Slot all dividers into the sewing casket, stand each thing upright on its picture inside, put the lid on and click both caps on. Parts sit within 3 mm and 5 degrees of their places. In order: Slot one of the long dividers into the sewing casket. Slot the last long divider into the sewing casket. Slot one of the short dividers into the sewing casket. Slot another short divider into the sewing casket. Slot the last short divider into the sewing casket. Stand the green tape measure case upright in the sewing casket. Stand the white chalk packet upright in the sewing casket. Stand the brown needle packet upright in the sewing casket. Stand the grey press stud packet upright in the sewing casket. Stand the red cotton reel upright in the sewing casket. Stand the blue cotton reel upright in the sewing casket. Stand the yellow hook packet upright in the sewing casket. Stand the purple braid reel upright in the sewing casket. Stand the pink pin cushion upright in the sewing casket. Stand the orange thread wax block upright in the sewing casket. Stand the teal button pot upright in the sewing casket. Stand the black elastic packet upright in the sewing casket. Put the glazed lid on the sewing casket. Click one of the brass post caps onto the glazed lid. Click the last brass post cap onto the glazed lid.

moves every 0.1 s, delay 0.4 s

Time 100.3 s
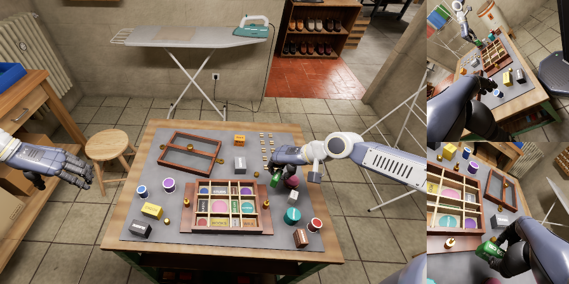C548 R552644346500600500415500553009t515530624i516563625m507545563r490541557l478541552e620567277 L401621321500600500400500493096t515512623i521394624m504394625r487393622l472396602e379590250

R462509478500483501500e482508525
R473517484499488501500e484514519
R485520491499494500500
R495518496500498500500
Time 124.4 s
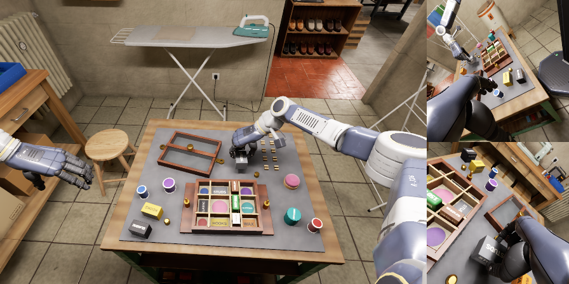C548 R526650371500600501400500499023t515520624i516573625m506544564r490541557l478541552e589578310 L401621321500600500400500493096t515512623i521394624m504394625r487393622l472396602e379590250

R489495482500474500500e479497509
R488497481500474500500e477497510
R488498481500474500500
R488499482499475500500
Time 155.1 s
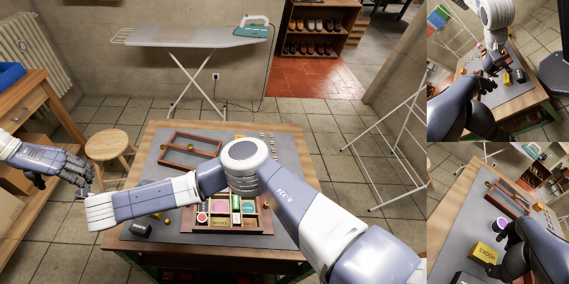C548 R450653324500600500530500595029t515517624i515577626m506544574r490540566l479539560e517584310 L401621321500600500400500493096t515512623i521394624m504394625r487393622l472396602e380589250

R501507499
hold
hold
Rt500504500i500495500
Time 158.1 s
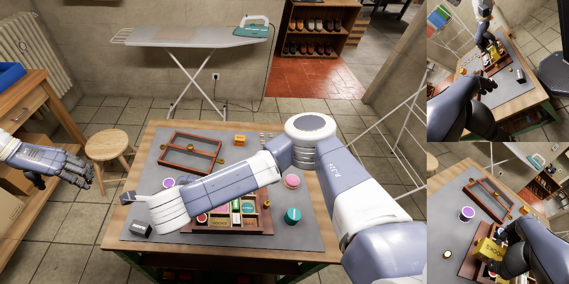C548 R487640318499600501510500600016t515525624i515568625m507545563r490543556l478542551e559575321 L401622321500600500400500493096t515512623i521394624m504394625r487393622l472396602e380590250

R508518498
R502511499
hold
R501500499
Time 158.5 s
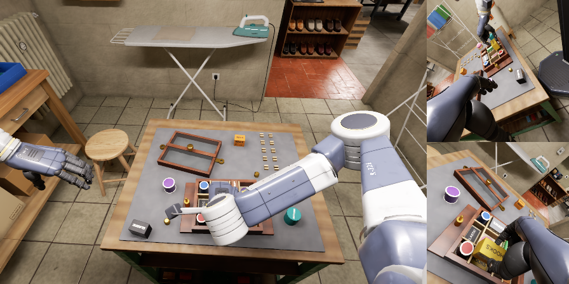C548 R503644315499600500502500600016t515525624i515568625m507545563r490543556l478542551e572574319 L401621321500600500400500493096t515512623i521394624m504394625r487393622l472396602e379590250

hold
hold
R501502499500499501500
R501504499501498501500
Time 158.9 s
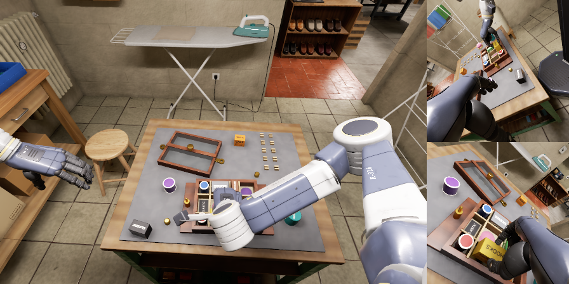C548 R505649315501600500501500600016t515525624i515568625m507545563r490543556l478542551e574577318 L401622321500600500400500493096t515512623i521394624m504394625r487393622l472396602e380590250

R501505499
R501505499500499500500
R501505499
R501505499
R501505499e498501500
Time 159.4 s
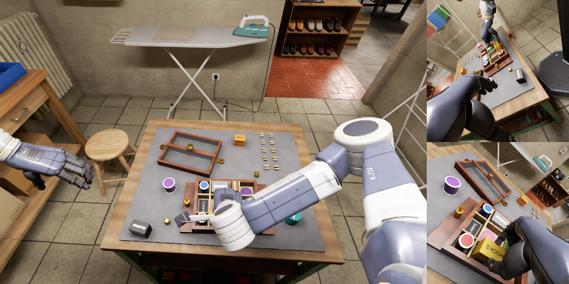C548 R505650315500600500500500600016t515525624i515568625m507545563r490543556l478542551e574577317 L401621321500600500400500493096t515512623i521394624m504394625r487393622l472396602e379590250

R501505499e499499501
R501504499
R501504499
R501505499
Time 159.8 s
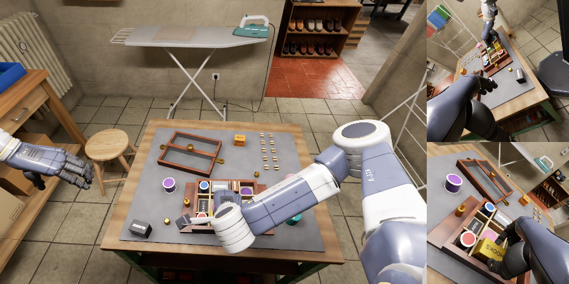C548 R505653315500600500499500600016t515525624i515568625m507545563r490543556l478542551e574578317 L401621321500600500400500493096t515512623i521394624m504394625r487393622l472396602e379590250

R501505499
R501505499
R501505499
R501505500
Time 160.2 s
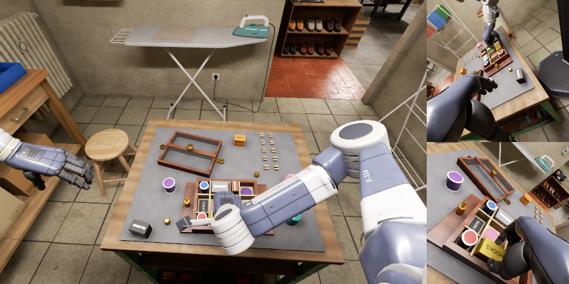C548 R505655315500600500499500600016t515525624i515568625m507545563r490543556l478542551e574579317 L401622321500600500400500493096t515512623i521394624m504394625r487393622l472396602e379590250

R501503499
R501501499
R501500499
hold
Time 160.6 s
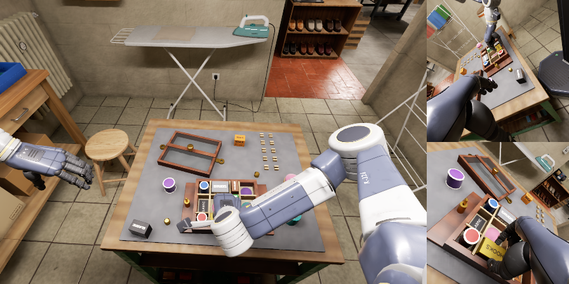C548 R505658315500600500499500600016t515525624i515568625m507545563r490543556l478542551e573580317 L401622321500600500400500493096t515512623i521394624m504394625r487393622l472396602e379590250

hold
hold
hold
hold
R501499499t501507499i501494499
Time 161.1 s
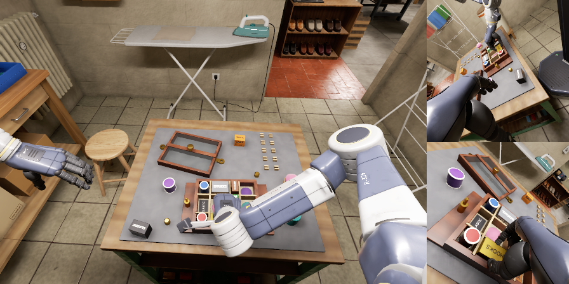C548 R505658315500600500499500600016t515525624i515568625m507545563r490543556l478542551e573581317 L401622321500600500400500493096t515512623i521394624m504394625r487393622l472396602e380590250

Rt500499500i500499500
Rt500498500i500501500
Rt500497500i500503500
R501499499t500497500i500503500
Rt500498500
R501498499i500502500m500499504r500498504l500499502
R501490499m500498507l501497503
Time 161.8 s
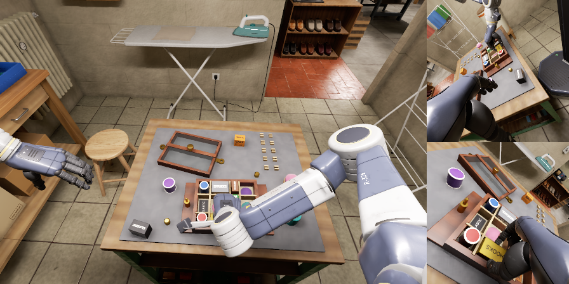C548 R505658315500600500499500600020t515522624i515570625m507545563r490543556l478542551e573581317 L401622321500600500400500493096t515512623i521394624m504394625r487393622l472396602e379590250

R500481500m500498508r500498507l501498505
R497474503500498500500m500500506l500499503
R490471507500495500500m500501504l500500502e499480505
R478479516500492500500m500501503r500500502l500500502e491481507
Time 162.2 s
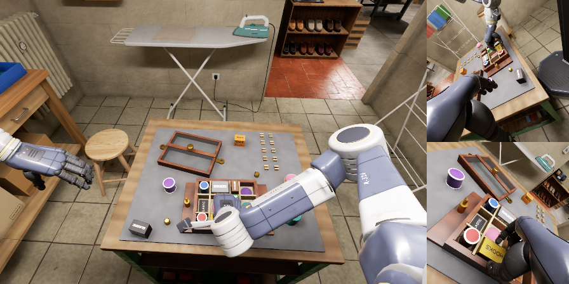C548 R505657315500600500499500600023t515521624i515572626m507544565r490542558l478541553e573581317 L401622321500600500400500493096t515512623i521394624m504394625r487393622l472396602e379590250

R465489525500489500500t500496500i499504500r500500502e485486508
R459495531500487500500t500491500i499509500r500500502e480490507
R457498532500486500500i500508500r500500502l501500502e478493506
R456499533501486501500e476495505
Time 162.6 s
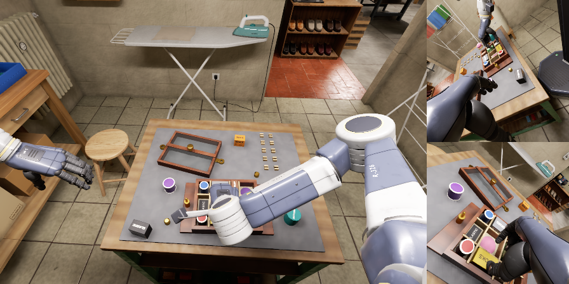C548 R501646318500600500494500600023t515521624i515573626m507543573r490540563l478539557e574575318 L401622321500600500400500493096t515512623i521394624m504394625r487393622l472396602e379590250

R457499532501486501500e475496504
R460499530500486501500e476497503
R463501528500487501500e476499502
R470509523501490501500
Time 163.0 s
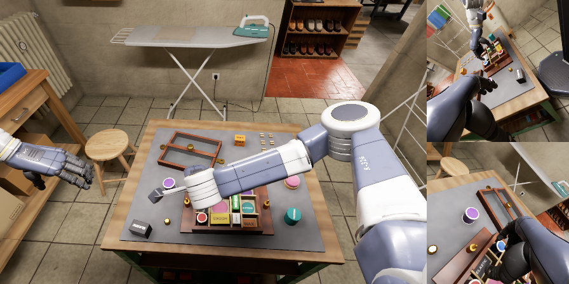C548 R480644333500600500471500596035t515512624i515581626m507544574r490540566l479539559e562569321 L401622321500600500400500493096t515512623i521394624m504394625r487393622l472396602e380590250

R480516516501494501500
R490519507501497501500
R498518502
R501511500500500500500
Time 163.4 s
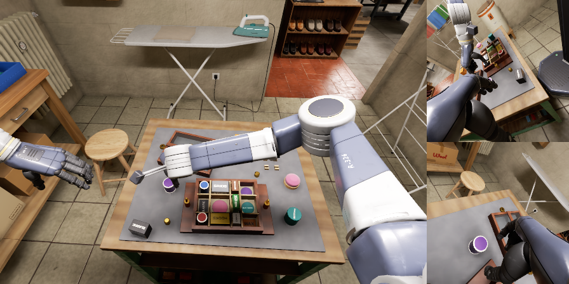C548 R465644345500600500455500589036t515512624i515582626m507544574r490540566l479539560e554568322 L401621321500600500400500493096t515512623i521394624m504394625r487393622l472396602e380589250

hold
hold
hold
R502505499
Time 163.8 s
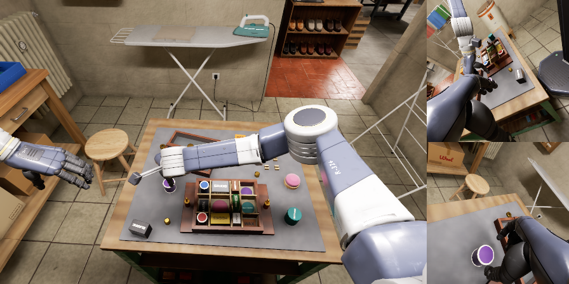C548 R460652348500600500451500587036t515512624i515582626m507544574r490540566l479539560e548573322 L401621321500600500400500493096t515512623i521394624m504394625r487393622l472396602e380589250

R502511499501500500500
R501513499e495506498
R501514499e495505498
R501512499
R501508499
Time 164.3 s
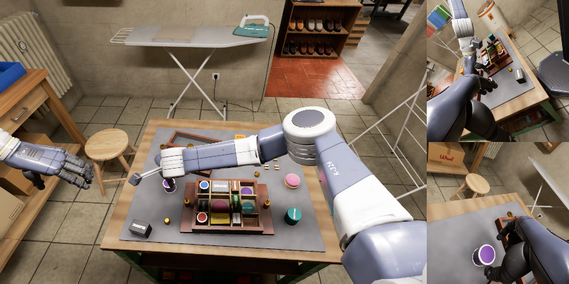C548 R460653348500600500451500587036t515512624i515582626m507544574r490540566l479539560e548574321 L401621321500600500400500493096t515512623i521394624m504394625r487393622l472396602e380589250

R501504499
hold
hold
Rt501506500i500496500
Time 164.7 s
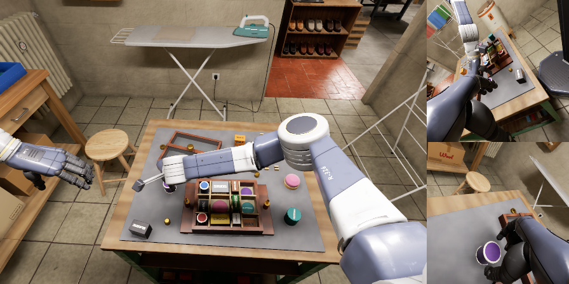C548 R460660348500600500451500587036t515512624i515582626m507544574r490540566l479539560e546578320 L401622321500600500400500493096t515512623i521394624m504394625r487393622l472396602e380590250

Rt501512500i500488500
Rt501508500i500491500
Rt500505499i500496499m500500499r500500499l500500499
Rt500509498i501493498m500500497r500500497l500500498
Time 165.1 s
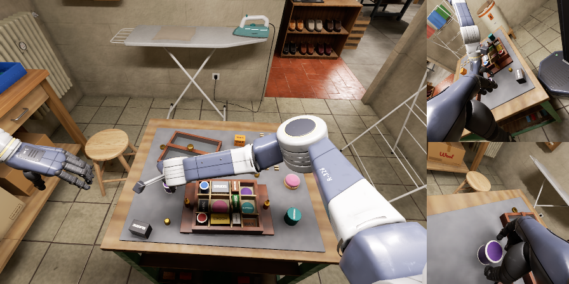C548 R460661348500600500451500587036t515512624i515582626m507544574r490540566l479539560e546578320 L401622321500600500400500493096t515512623i521394624m504394625r487393622l472396602e380590250

Rt500513498i501489498l500500497
Rm500500497r500500497
Rt501512498i501488498m500500497r500500497l501501497
Rt501512498i501487498m500500497r500500497
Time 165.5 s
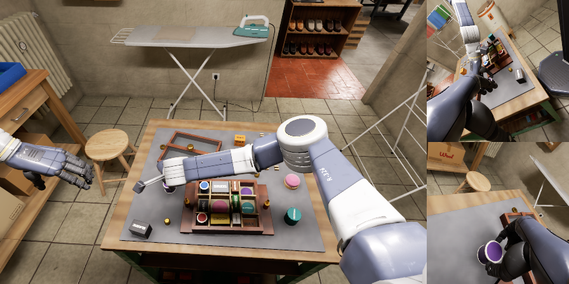C548 R460661348500600501451500587024t515520624i515574625m507544573r490540565l479539559e546578320 L401622321500600500400500493096t515512623i521394624m504394625r487393622l472396602e380590250

Rm500500497r500500497l501501498
Rm500500497r500500497l500500498
R501497499t501506499i501493499m500500497l500500498
R501490499t500505499i501495499m500500497r500501498l500501498
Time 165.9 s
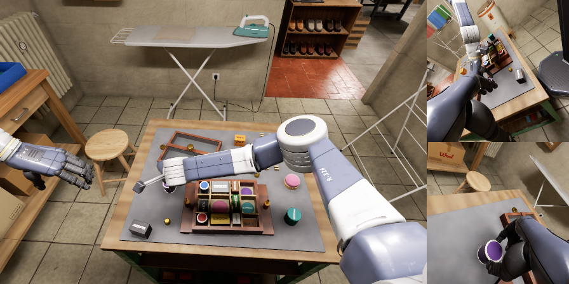C548 R460661348500600501451500587023t515521624i515574625m507544569r490540562l479540556e546578320 L401622321500600500400500493096t515512623i521394624m504394625r487393622l472396602e380590250

R501481499m500501499l500501499
R502470499t500506499r499502499l500501500e505483504
R505463499500501500500m500500501r499501500e509479504
R519463497500505500500e517477504
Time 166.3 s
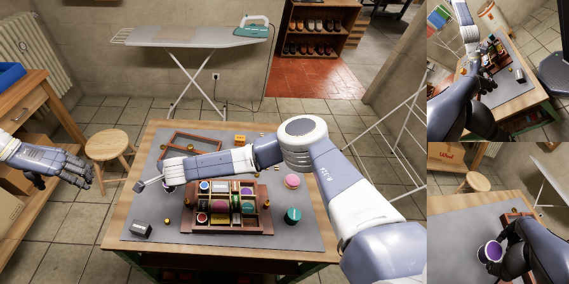C548 R460660348500600500451500587023t515521624i515574625m507544566r490540559l479540553e546578320 L401622321500600500400500493096t515512623i521394624m504394625r487393622l472396602e380590250

R536468496500509500500i501493499e529480502
R550481495500511500500e540488498
R558493495499513500500t501508499i501492499e543492495
R562500494499513500500t501509499i501491499m500501499r500501499l500500499e545497491
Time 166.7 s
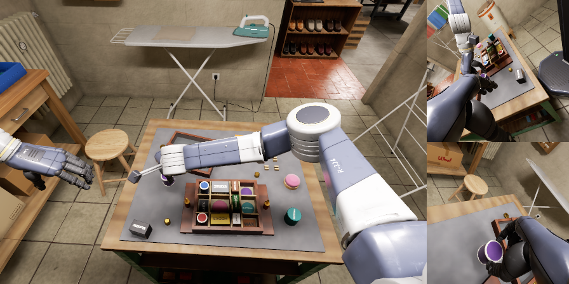C548 R462647348500600501453499588024t515520624i515574625m507544565r490542558l479541553e549572322 L401622321500600500400500493096t515512623i521394624m504394625r487393622l472396602e380590250

R562501494500513499500t501511498i501490498m500501498r500501498e548499487
R562500493499513499500t501512498i501489498e545495484
R562501493499513500500t501513498i501487498m500500498e545495480
R560500494500513500500l500501499e544494477
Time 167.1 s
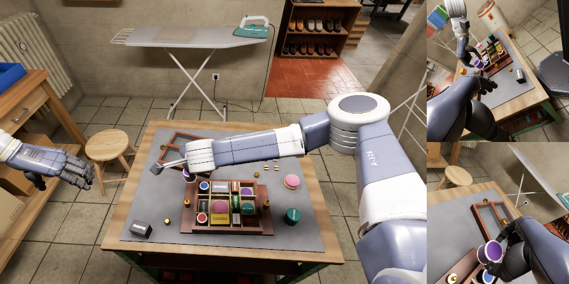C548 R484640346499600501470499595023t515521624i515574625m507544566r490542558l478541553e566565321 L401622321500600500400500493096t515512623i521394624m504394625r487393622l472396602e380589250

R556502494500512499500e539495476
R545509495499509499500t501513497e529502479
R532518496499506500500t501511498i502489498e521506484
R518521498t501509498i502491498
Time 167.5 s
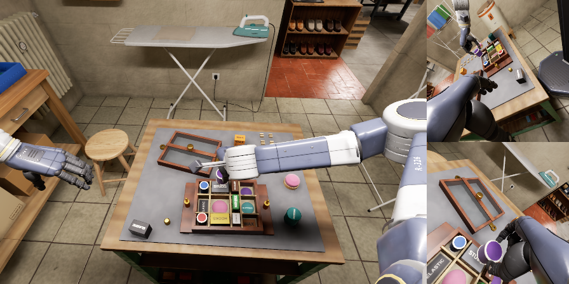C548 R515640344499600500492499600023t515521624i515573625m507545563r490543556l478541551e592562311 L401621321500600500400500493096t515512623i521394624m504394625r487393622l472396602e379590250

R507518499t501505499i501495499
R502511499t500505499m500500502r500500501l501499501
Rl501499502
Rm500499502r500499502
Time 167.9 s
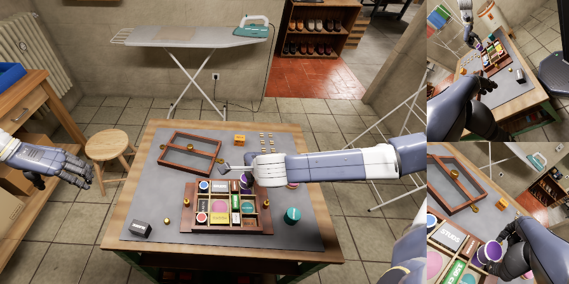C548 R529645343499600500501500600023t515521624i515574626m507545563r490543556l478542551e600564305 L401621321500600500400500493096t515512623i521394624m504394625r487393622l472396602e379590250

hold
hold
R501502499
R501504499501500500500
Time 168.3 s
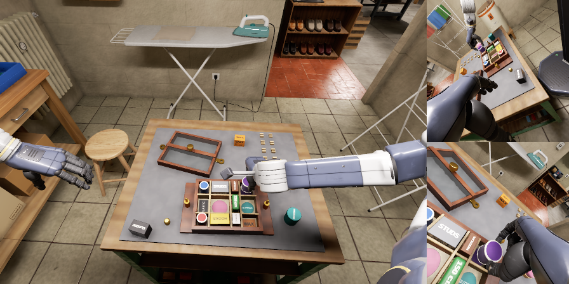C548 R530649343500600500501500600024t515521624i515574625m507545565r490542558l478541552e602567304 L401621321500600500400500493096t515512623i521394624m504394625r487393622l472396602e379590250

R500505499
R501505499
R501505499
R501505499
R500505499
